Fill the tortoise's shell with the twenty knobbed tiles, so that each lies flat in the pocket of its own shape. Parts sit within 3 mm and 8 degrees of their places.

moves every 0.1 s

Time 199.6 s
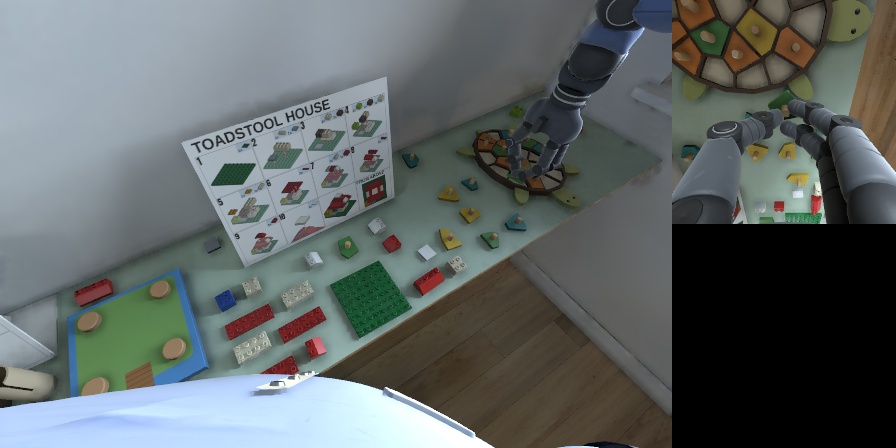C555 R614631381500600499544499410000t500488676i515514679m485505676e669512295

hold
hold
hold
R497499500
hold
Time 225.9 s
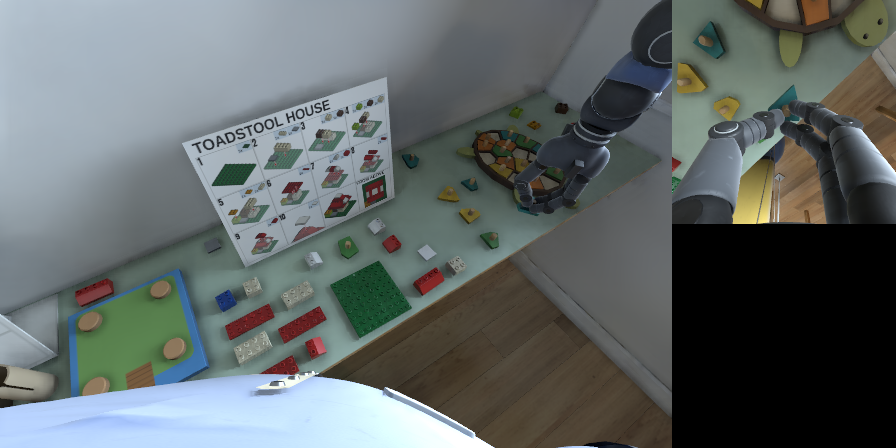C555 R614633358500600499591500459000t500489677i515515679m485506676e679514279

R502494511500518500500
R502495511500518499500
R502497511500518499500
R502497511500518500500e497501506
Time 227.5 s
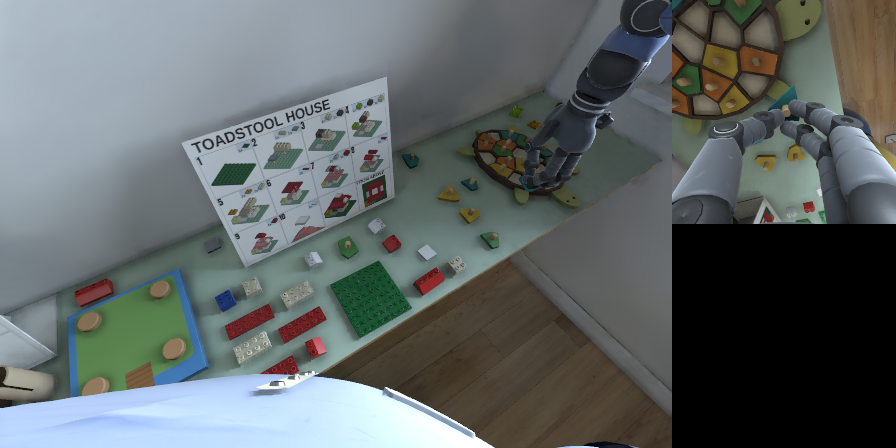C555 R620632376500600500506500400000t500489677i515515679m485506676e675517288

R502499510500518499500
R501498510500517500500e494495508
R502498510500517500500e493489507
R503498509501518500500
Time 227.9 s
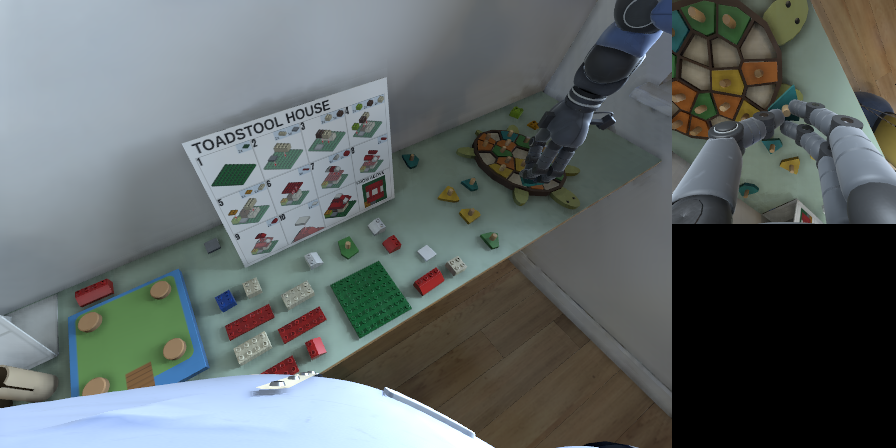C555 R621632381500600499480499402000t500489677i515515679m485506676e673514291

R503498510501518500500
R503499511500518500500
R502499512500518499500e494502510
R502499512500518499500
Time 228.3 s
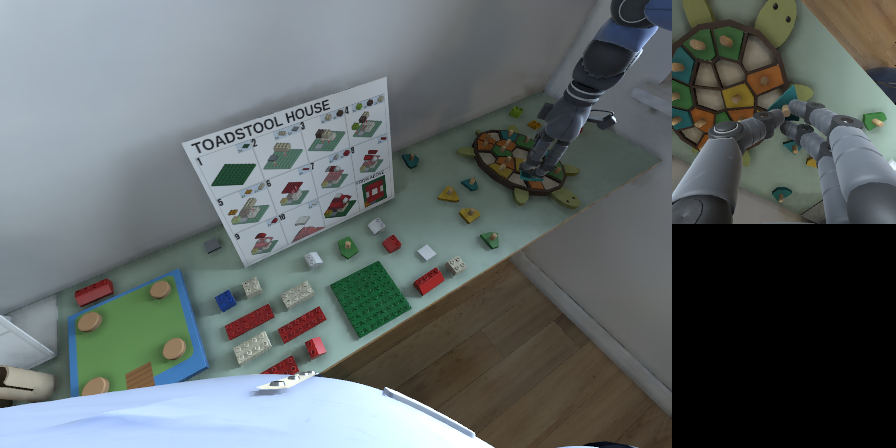C555 R623632386500600499454499411000t500489677i515515679m485506676e671515294

R502500512500518499500
R503502512501518500500
R503507511501517500500
R503510509500516500500t500506498i500488496
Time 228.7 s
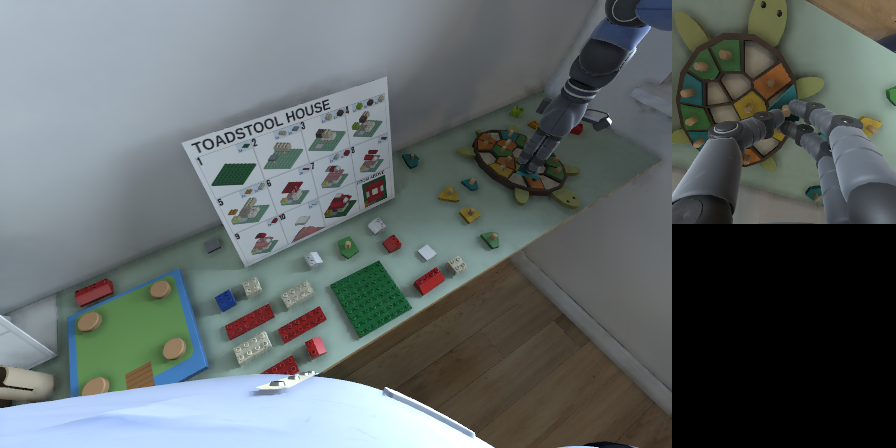C555 R625634391500600499433499426000t500489677i515515679m485506676e670517297

R501512507500512499500
R500513504501507499500
R499510501501503500500e500506503
R499507499
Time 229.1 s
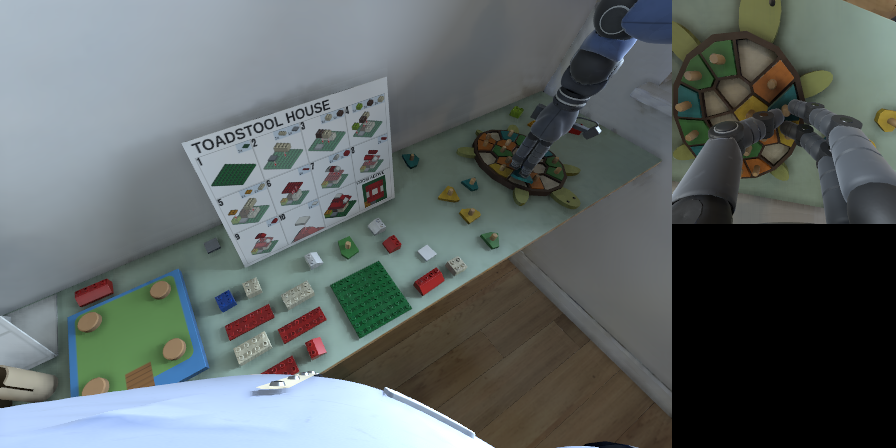C555 R625640392500600500426500433000t500489677i515514679m485505676e669521299

R499504499
R499503499
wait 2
R499498499
hold
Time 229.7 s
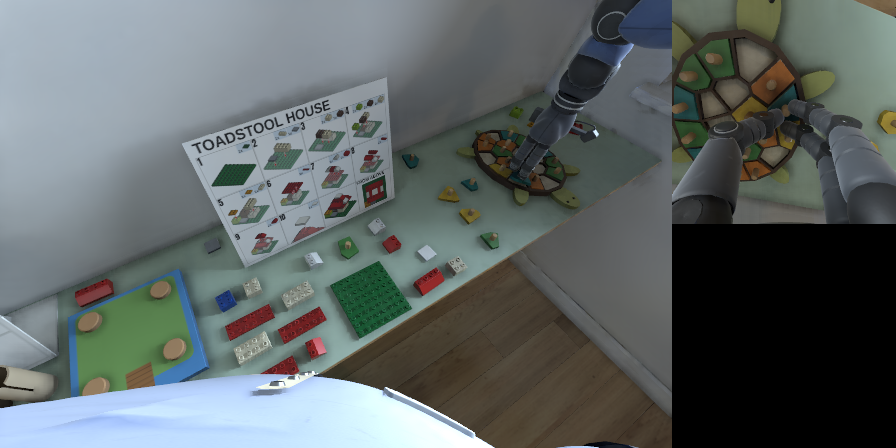C555 R625642392500600500426500433000t500489677i515514679m485505676e669521300

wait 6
R498499499
R497499498500499500500
R497499497
R498499498500499500500
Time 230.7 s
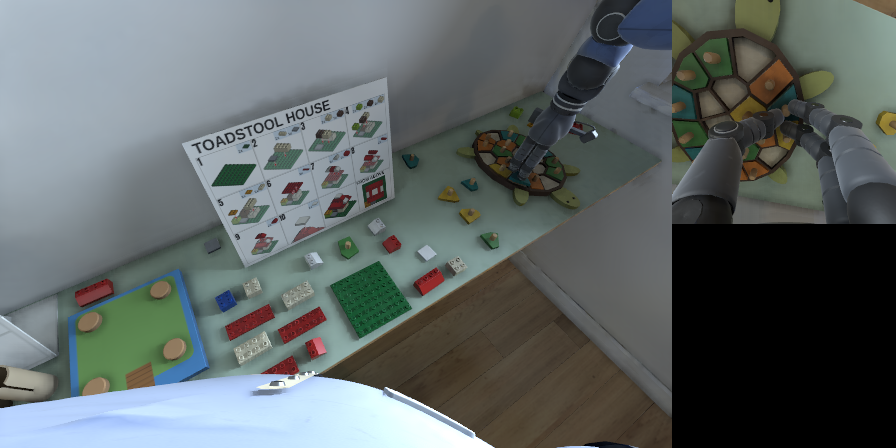C555 R625642392500600500427500432000t500489677i515514679m485505676e669521299

R498500499
hold
R499500499
R499500499
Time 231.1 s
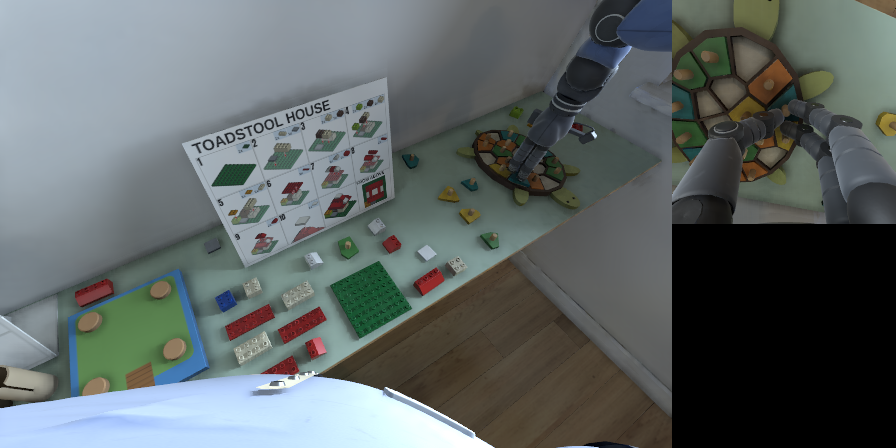C555 R625643392500600500427500432000t500489677i515514679m485505676e669522300

R499500499
R499500499
hold
R499500499
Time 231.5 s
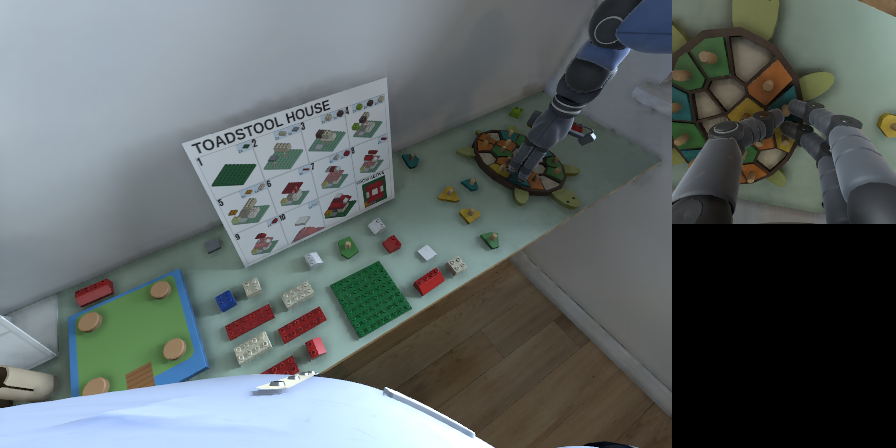C555 R625643392500600500427499432000t500489677i515514679m485505676e669522300

hold
R498500500
R498500500
R499500499
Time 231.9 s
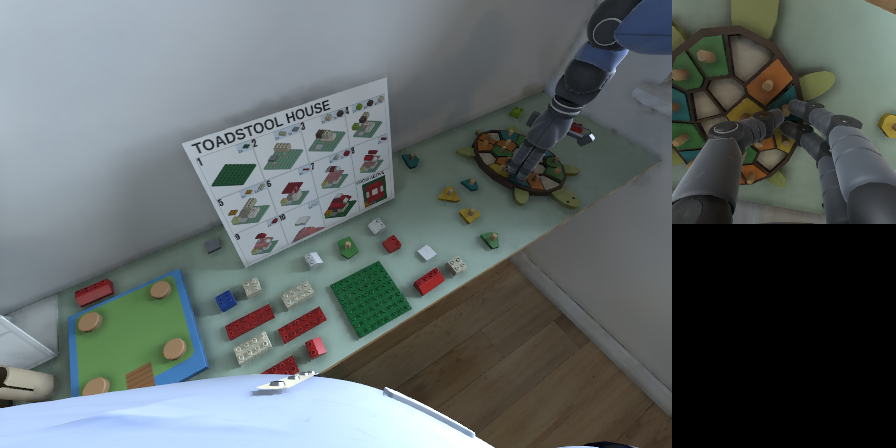C555 R624644392500600500427500432000t500489677i515514679m485505676e669523300

R499500499
R499500499
R499500499
R499501499
R499498499
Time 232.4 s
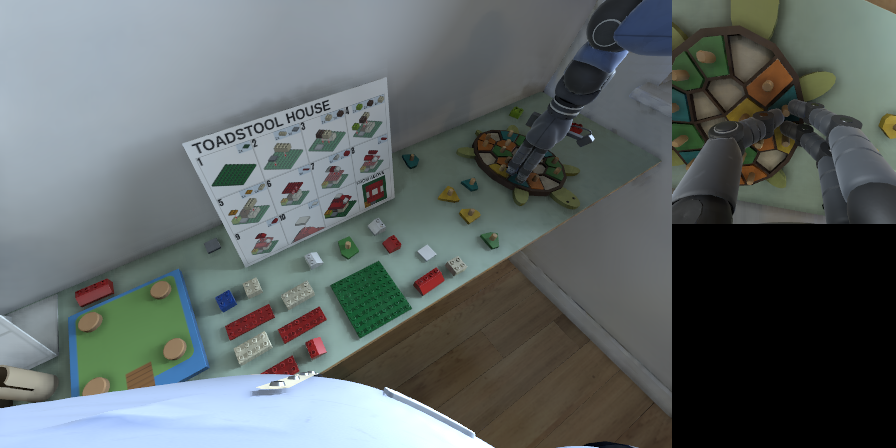C555 R625644392500600500427500432000t500489677i515514679m485505676e669523300

hold
hold
hold
hold
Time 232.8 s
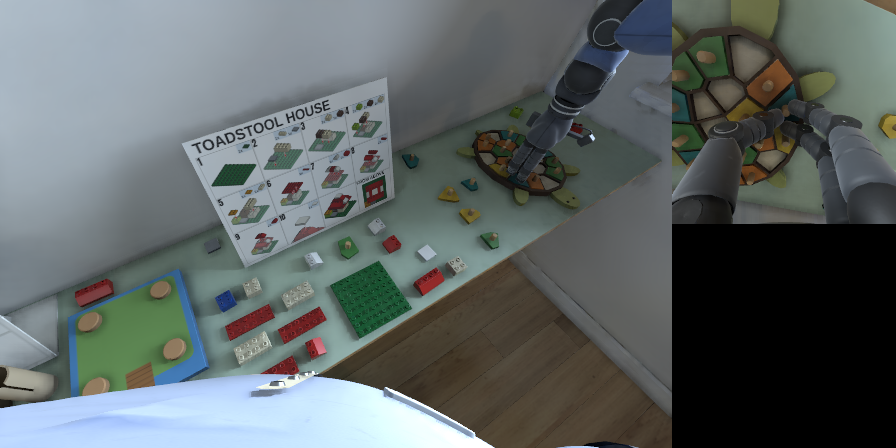C555 R625644392500600500427499432000t500489677i515514679m485505676e669523300

hold
Rt500505498i500492497
Rt500501499i500498499
Rt500499500i500501500m500501500
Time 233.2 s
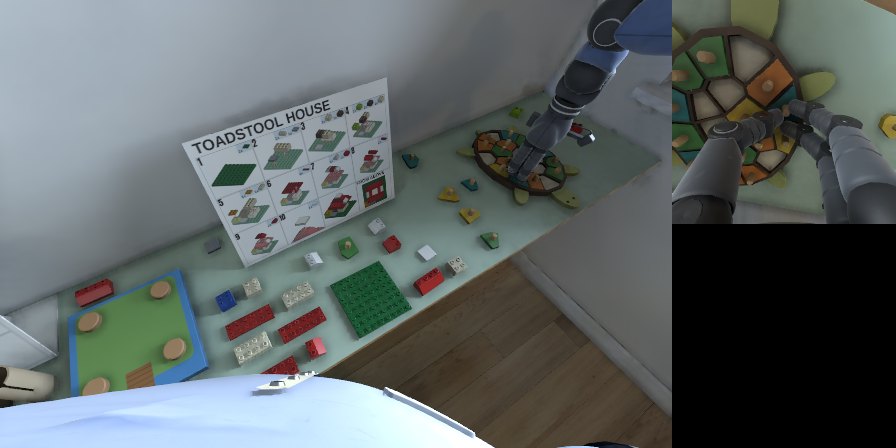C555 R625644392500600500427499432000t500488677i515515679m485505676e669523300

Rt500498500i500502500m500503500
Rt500497500i500503500m500504500
Rt500495500i500504500m500506501
Rt500492499i500507499m500510501
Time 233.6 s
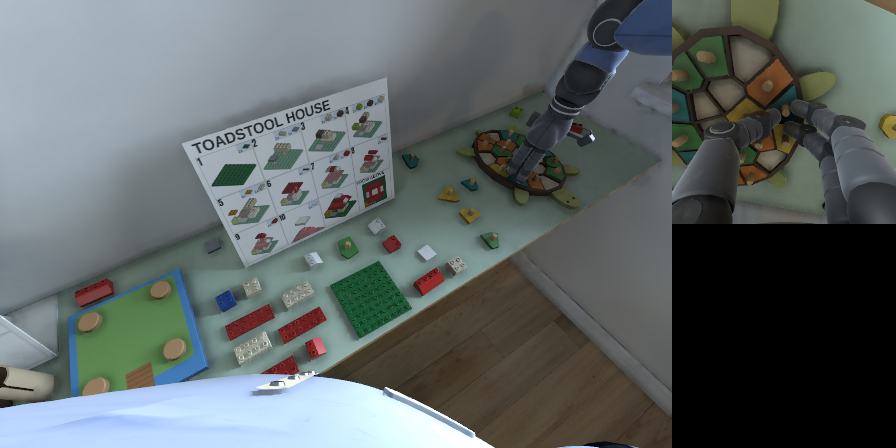C555 R625644392500600500427500432008t500483677i515519679m485510676e669523300

Ri500503499m500509501
Rt500497499i500500499m500507501
Rt500499500
Rm500502501
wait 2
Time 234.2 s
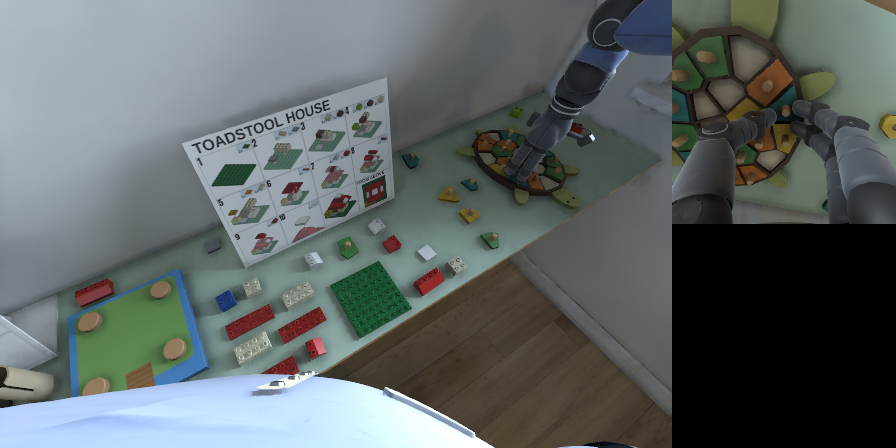C555 R625644392500600500427500432018t500478676i515520678m485519678e669523300

R499495499
R499490499
R498483499
R495479498
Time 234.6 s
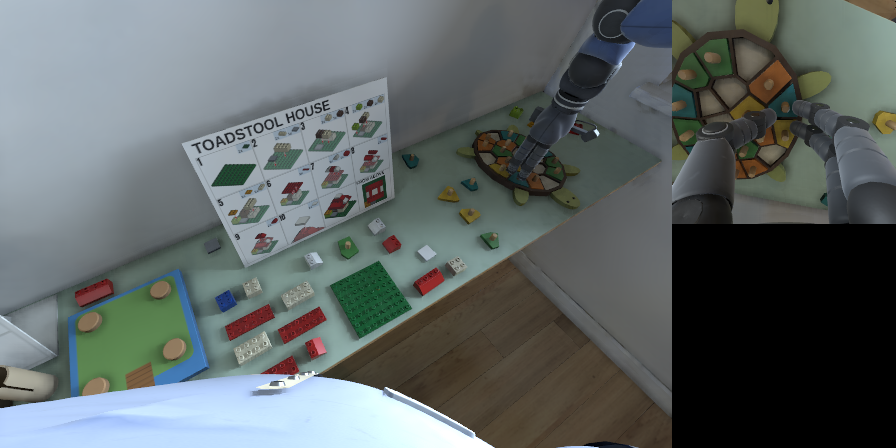C555 R624640392500600500427500432018t500478676i515520678m485519678e670521299

R488477493
R481478486499499500500
R473485480499498500500
R467493477e496487500
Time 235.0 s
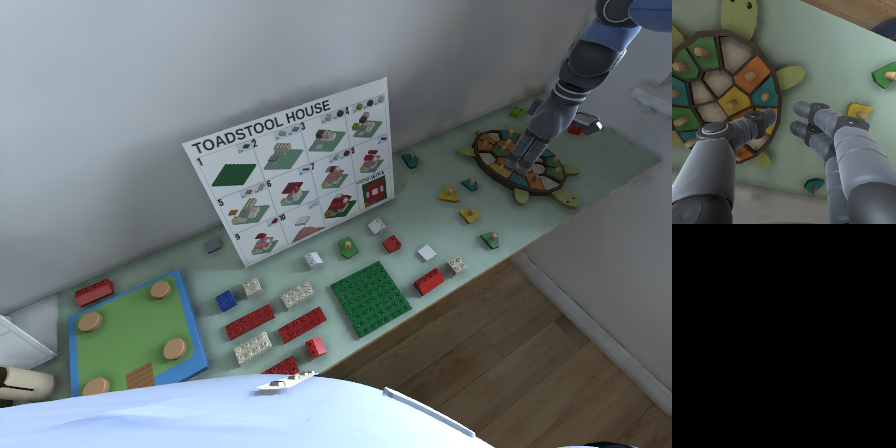C555 R615633385500600500428500430018t500478676i515520678m485519678e670518297

R465499475500498500500e493481502
R464499475
R465500474500499500500
R466500475499498500500e496500504
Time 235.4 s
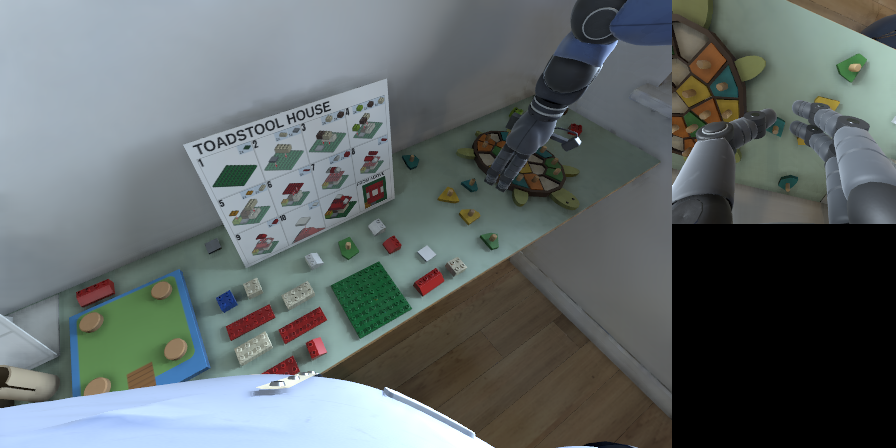C555 R601634375501600500430501429018t500478676i515520678m485519678e668513298

R465500475
R465501476
R470504480500499501500
R478509484e497505506
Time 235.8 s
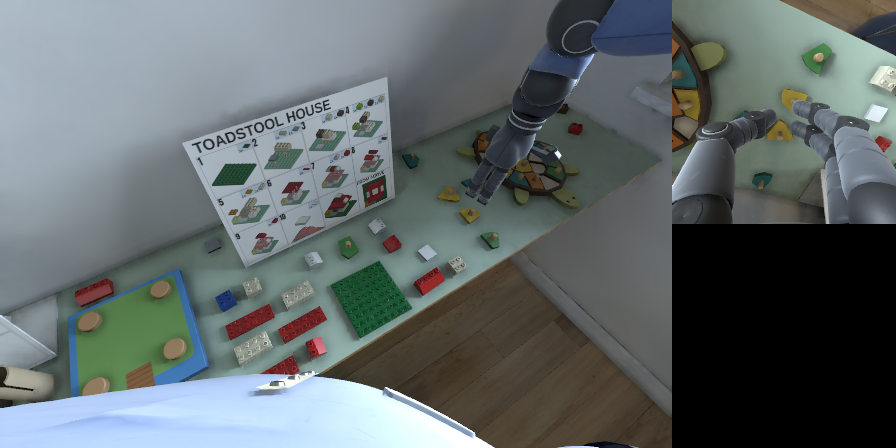C555 R588635366500600500431500428018t500478676i515520678m485519678e665512301

R487512490
R493512494499499500500
R496510497
R498507499
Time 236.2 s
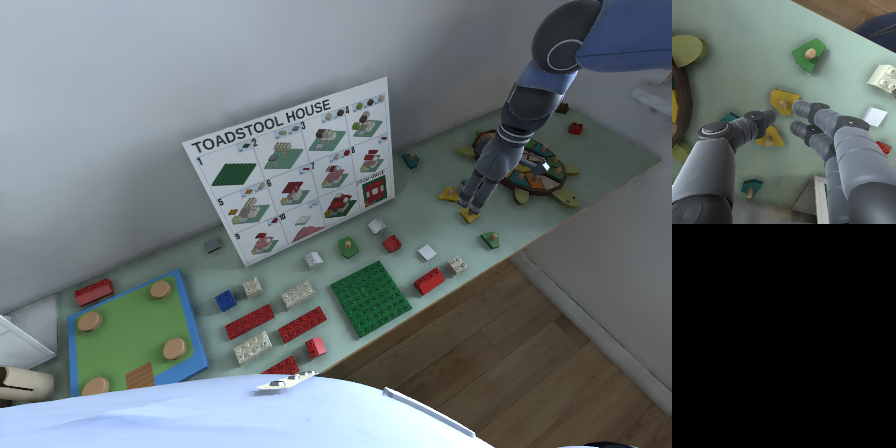C555 R585640364500600499432500427018t500478676i515520678m485519678e664514304

R499503500
R499502499
hold
hold
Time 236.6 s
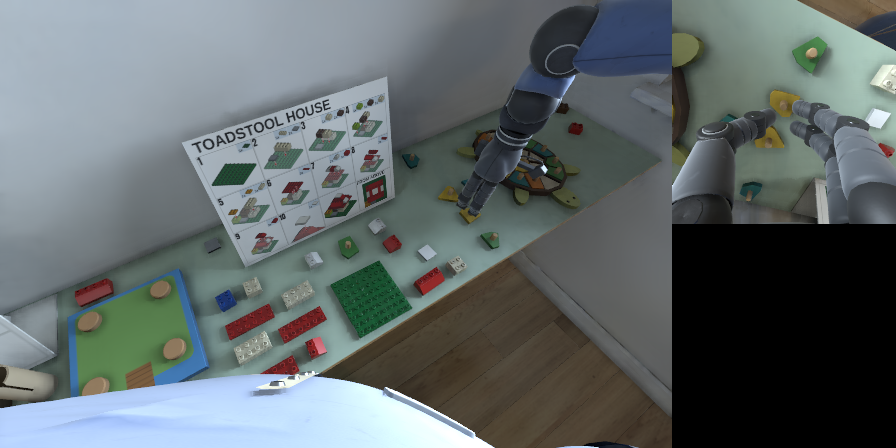C555 R585641364500600499432500427018t500478676i515520678m485519678e664515304

hold
R498502500
R498505500
R499508500
R499508500
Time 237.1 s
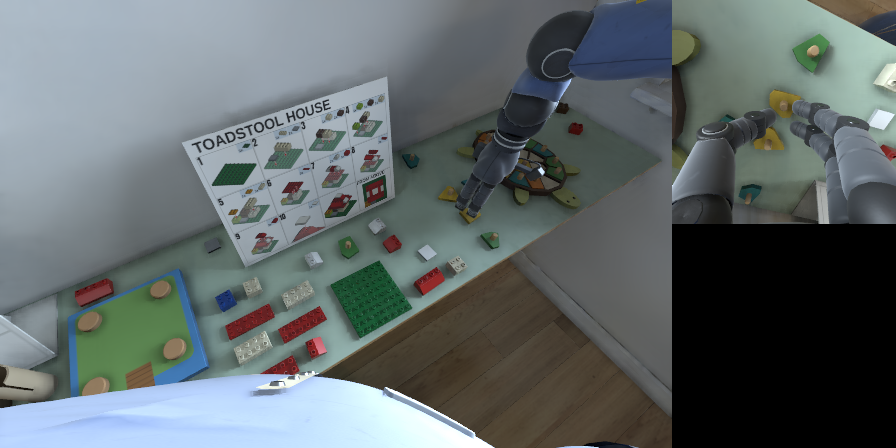C555 R585643364500600499432499427018t500478676i515520678m485519678e664516305

R499508500
R499507500
R499505499
R499503499
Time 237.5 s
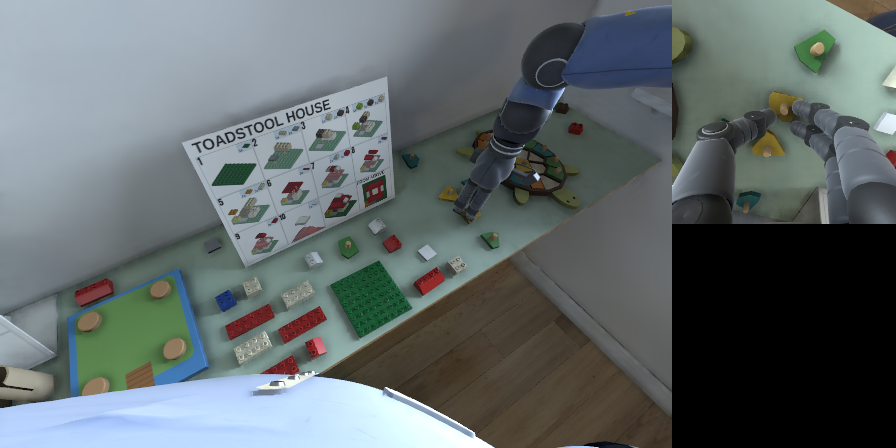C555 R585647364500600499432500427018t500478676i515520678m485519678e664519306

hold
hold
Rt500504500i500496500m500496500
Rt500505500i500495500m500495500
Rt500505500i500495500m500495500
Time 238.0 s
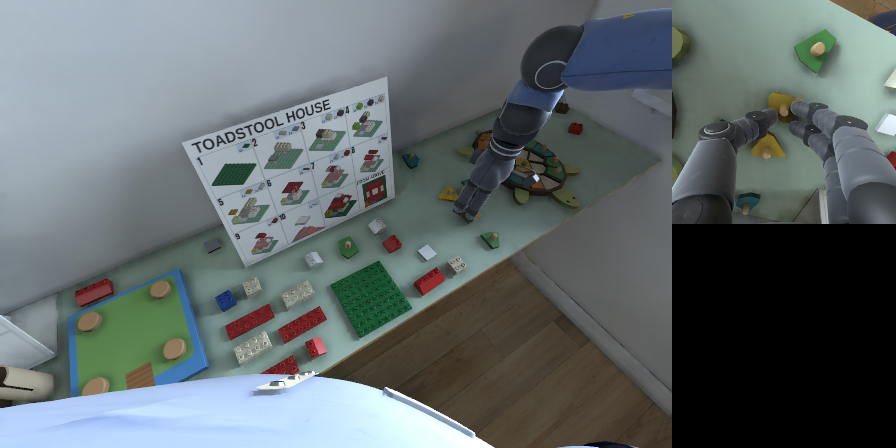C555 R585647364500600499432500427013t500481676i515517678m485517678e664519306

Rt500505500i500495500m500495500
Rt500505500i500495500m500495500
Rt500505500i500495500m500495500
Rt500499500i500500499m500495500
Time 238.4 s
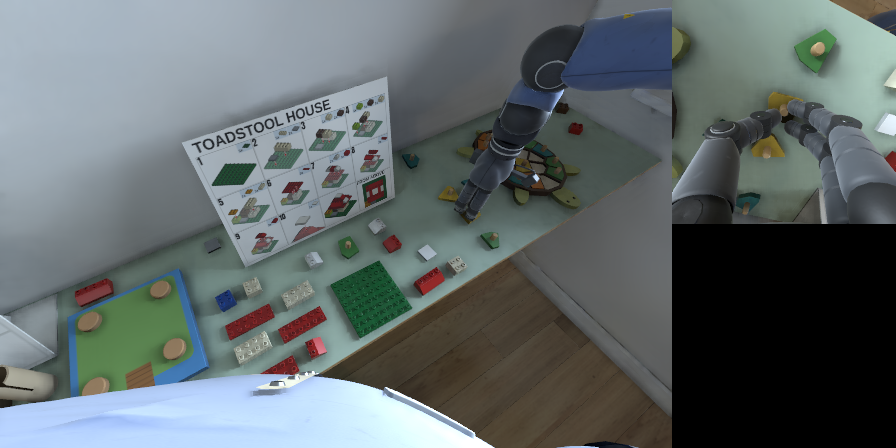C555 R585647364500600499432500427004t500486677i515514679m485511678e664519306

Rt500502499i500497499m500499500
Rt500505498i500495498m500498499
Rt500509496i500493497m500497497
Ri500493497
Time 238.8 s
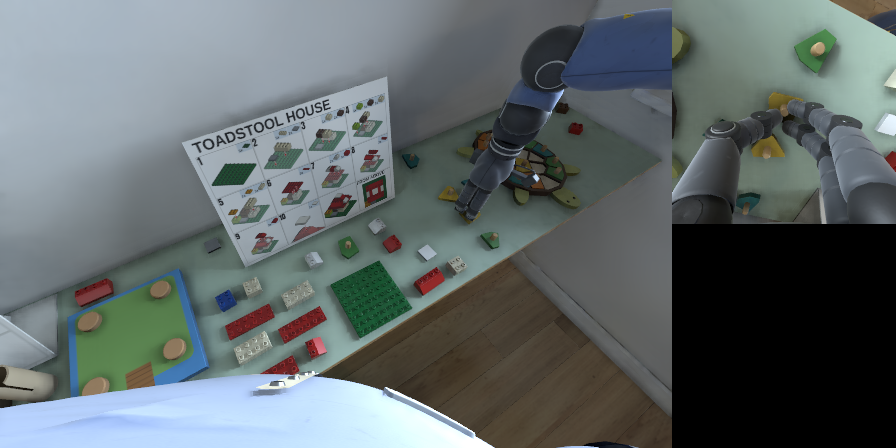C555 R585647364500600499432500427001t500487676i515514678m485507677e664519306

Ri500492497m500497499
Rt500506498i500491497
hold
hold
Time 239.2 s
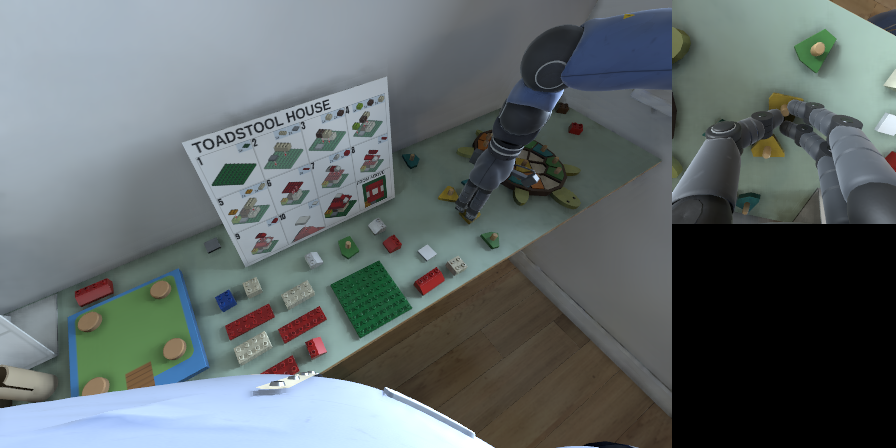C555 R585647364500600499432500427000t500488676i515514678m485505676e664519306

hold
R499494499
R499488499e502493496
R499481499500502500500
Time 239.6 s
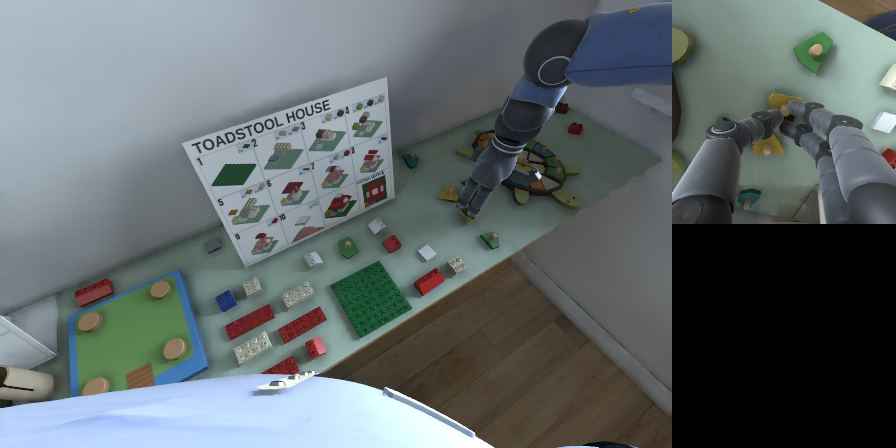C555 R585645364500600499431499427000t500488676i515514678m485505676e664518305

R499477500500504500500
R502475502500509500500
R506475504500515500500
R511480507500518500500e504493490
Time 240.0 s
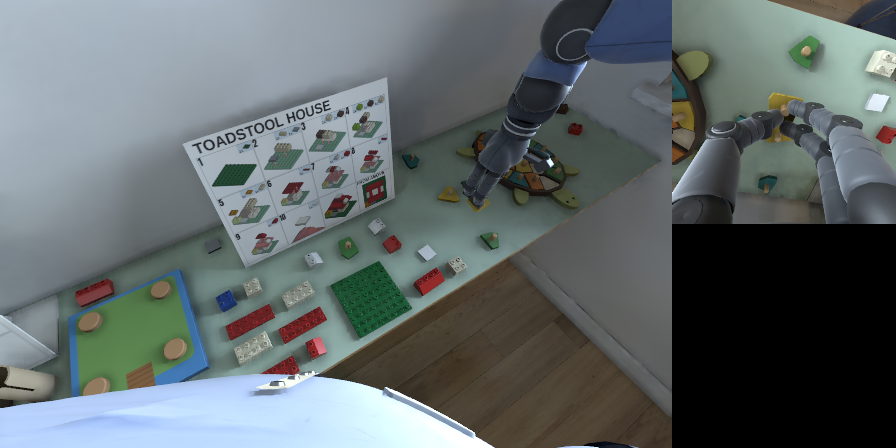C555 R587635365500600500420499439000t500488676i515514678m485505676e665514302

R515486510500518500500
R517492511500518499500
R517496511500518499500
R517498510500518499500
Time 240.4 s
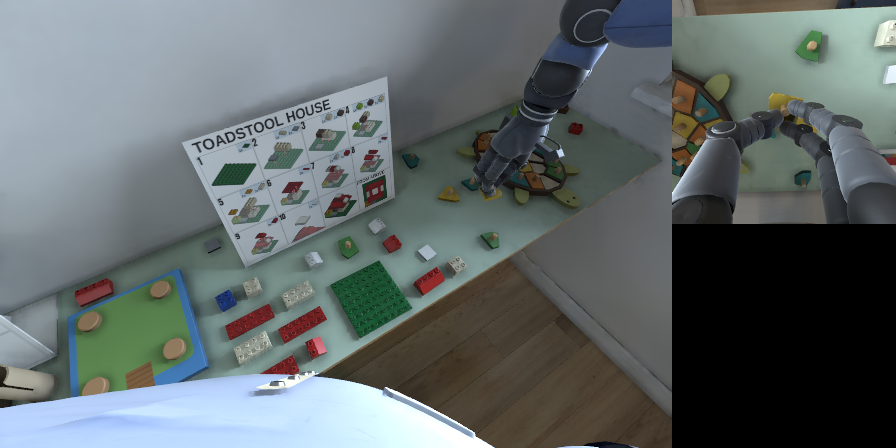C555 R595632370500600499407500463000t500488676i515514678m485505676e667512299

R517498510500518500500
R516498510500518500500e505504496
R515499509500518499500
R514499509501518499500
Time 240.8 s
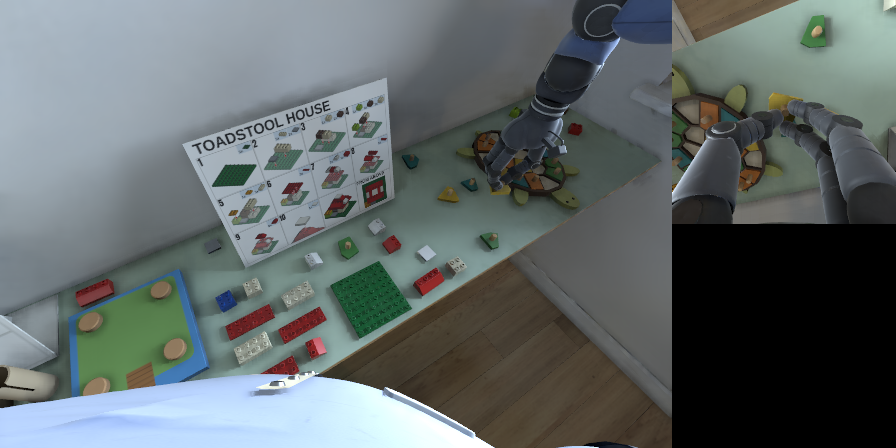C555 R602633374500600499401500489000t500488676i515514678m485505676e669514297

R514499510501518499500
R515498510501518499500
R515498509500518499500e502502498
R515498508500518500500e499494498
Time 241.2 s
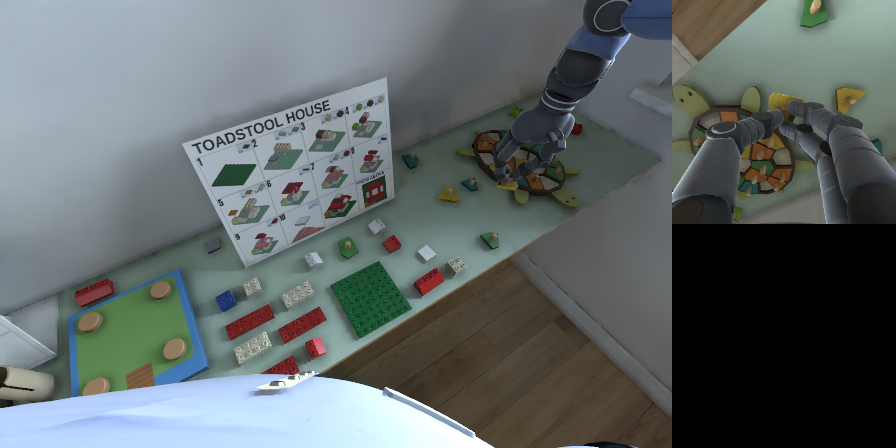C555 R609632379500600499401500516000t500488676i515514678m485505676e670516296

R514497509500518500500e497489498
R514497509501517499500
R514498509501518499500
R515499508500518500500e502505500
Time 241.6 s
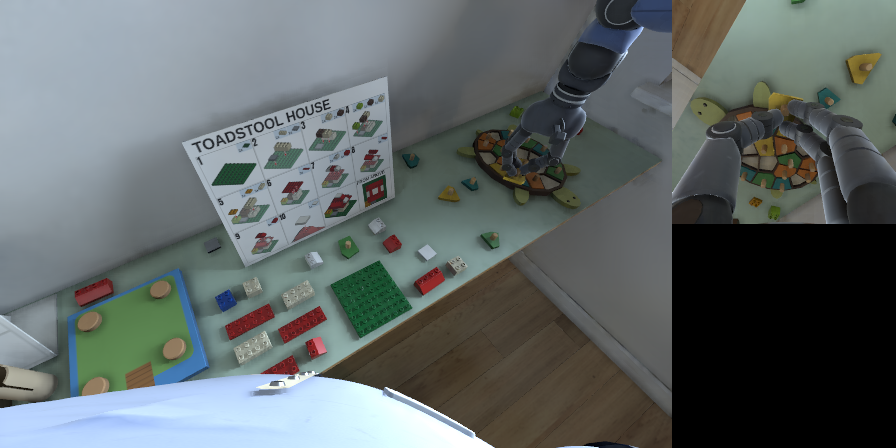C555 R615632383500600500409500542000t500488676i515514678m485505676e669513296

R515499508500518500500
R514498509501518499500
R514498509501518499500
R514498509500518500500
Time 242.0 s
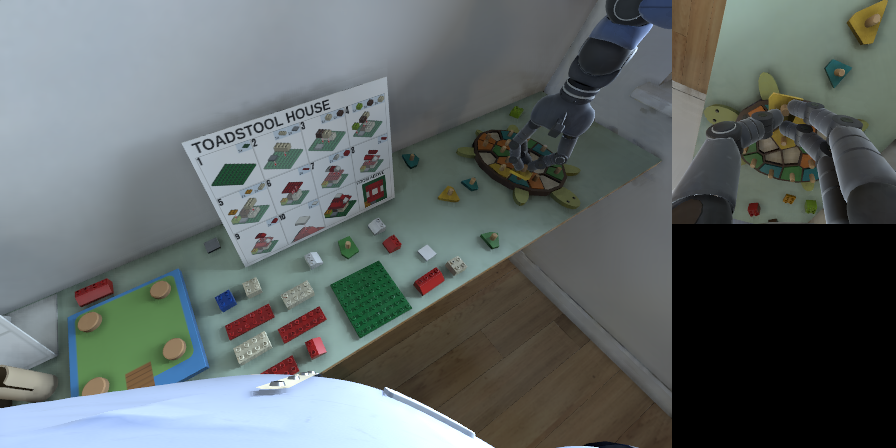C555 R622632387500600500424500565000t500488676i515514678m485505676e670515295

R515499509500518500500
R515499509500518499500e500504503
R515498510500518499500
R515497510501517499500
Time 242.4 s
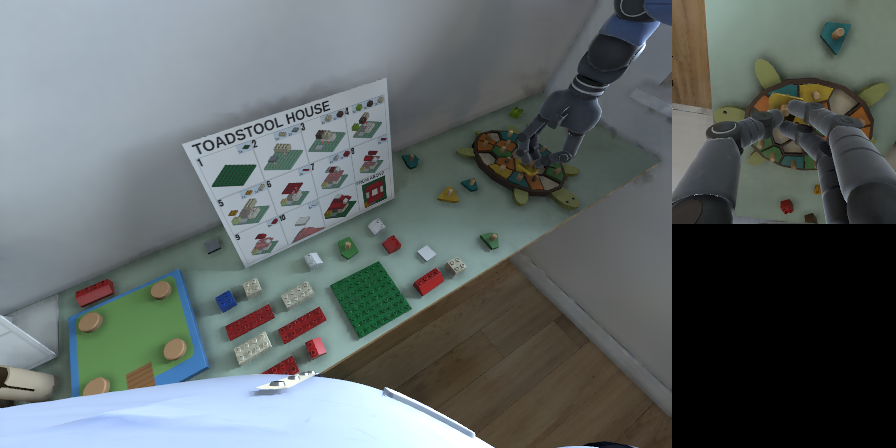C555 R629632391500600499444501583000t500488676i515514678m485505676e670517296

R516498510501517500500
R516498510501518500500
R517499510500518499500e498505505
R518500511500518499500
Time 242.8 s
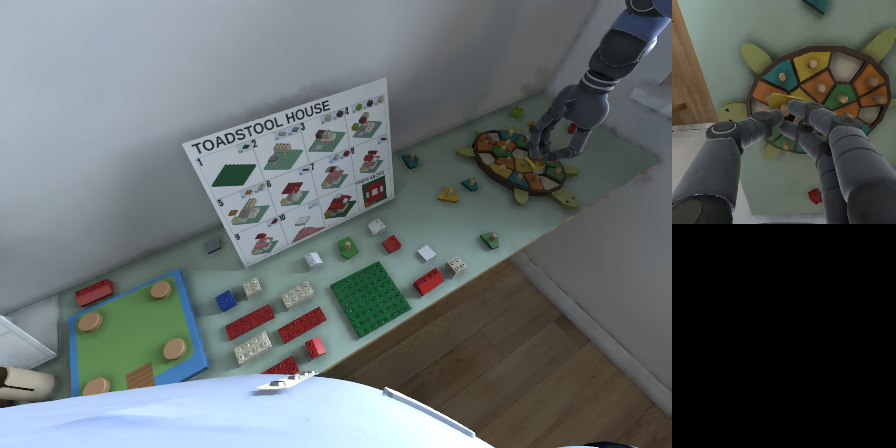C555 R637632396501600499467501595000t500488676i515514678m485505676e670519297

R518500512500518499500
R518506511500518500500
R516512509501516500500
R511515505501511499500e499511506
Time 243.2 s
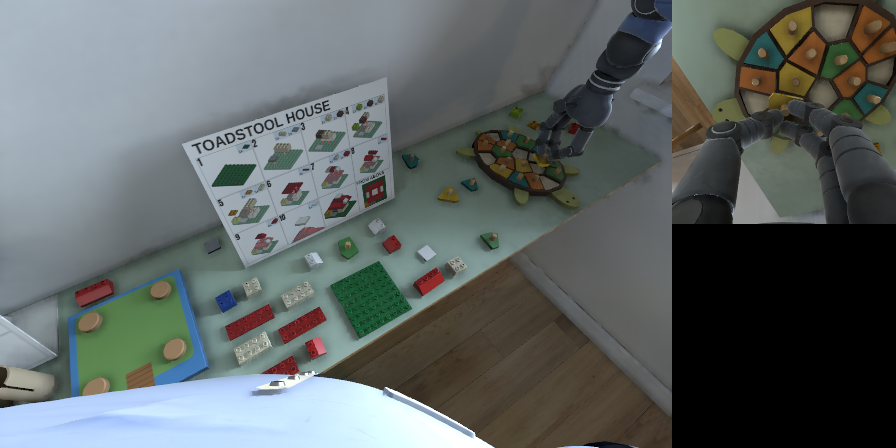C555 R644637400500600499492501600000t500488676i515514678m485505676e670523299

R504512503
R500509501
R499507499
R500505498500501500500
